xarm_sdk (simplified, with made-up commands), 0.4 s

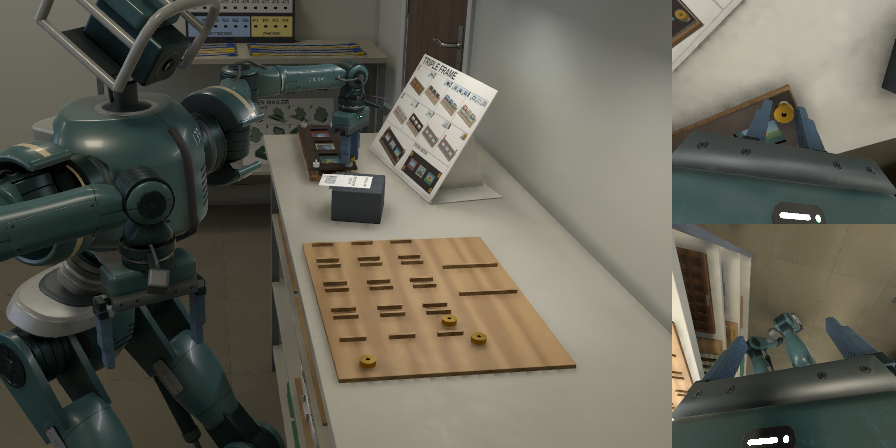R 320 -272 939, 0 0 -100, -44 -90 0, 110. L 21 758 859, 0 0 -100, 3 -100 0, 34. Base. Camera 991 -958 1513, -47 79 -39, 86 51 3
right.set_servo_cartesian([319.6, -272.5, 939.4, 179.9, -0.1, -25.9])
right.set_gripper_position(850)
left.set_servo_cartesian([20.7, 757.7, 859.1, 179.9, -0.1, 2.0])
left.set_gripper_position(261)
base.move(0.0, 0.0, 0.0)

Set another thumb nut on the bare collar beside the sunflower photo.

right.set_servo_cartesian([319.6, -272.7, 939.4, 179.9, -0.1, -25.9])
left.set_servo_cartesian([25.3, 748.9, 899.0, 179.9, -0.2, 2.0])
base.move(-0.1, 0.1, 0.0)
